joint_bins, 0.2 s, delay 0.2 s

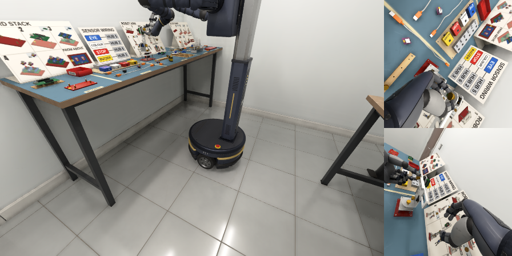R joints 78 29 -61 66 93 -59 -28, 701 -102 1093, 14 21 -97, 55 80 26, 33, tips 15 23 124, 24 71 125, 6 71 125, -10 40 66, -22 39 59. L joints 91 26 -104 108 32 -90 -103, 629 111 1069, 100 0 -1, 1 -39 92, 10, tips 16 -29 124, 16 -64 125, 7 -45 63, -10 -43 56, -22 -42 51. Torso joints 728. Base. Camera -369 1203 1127, 39 -74 -55, -88 -48 2

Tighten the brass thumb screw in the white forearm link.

128 128 128 128 128 128 128 88 128 128 128 128 128 128 128 128 128 128 128 128 128 128 128 98 155 157 136 116 189 176 36 127 129 128 128 127 128 128 129 133 128 130 131 128 130 131 128 128 128 128
